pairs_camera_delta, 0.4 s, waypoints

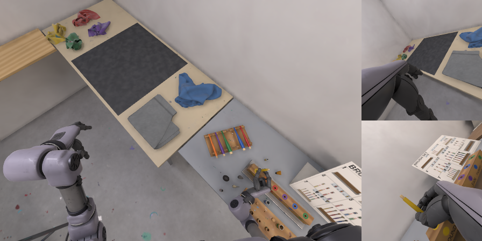R 418 260 757, 20 -90 38, 98 16 -14, 5, tips 16 37 124, 21 57 125, 5 56 125, -11 38 58, -28 40 51. L -368 82 575, 0 38 93, 23 90 -37, 96, tips 15 12 123, 26 -105 124, 5 -106 125, -16 -106 122, -40 -102 103. Base. Head -14 68. Camera 1685, 0 -38 -93

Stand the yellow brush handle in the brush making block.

R: position x=+0 y=+4 z=+9 grip=-5 thumb thumb_x=+2 thumb_y=+16 thumb_z=-6 index index_x=-1 index_y=-10 index_z=-3 middle middle_x=+0 middle_y=-8 middle_z=-4 ring ring_x=+0 ring_y=+0 ring_z=+0 little little_x=+0 little_y=-1 little_z=+0 | L: position x=+0 y=-1 z=+1 | base forward=+0 left=+0 turn_left=+0.0
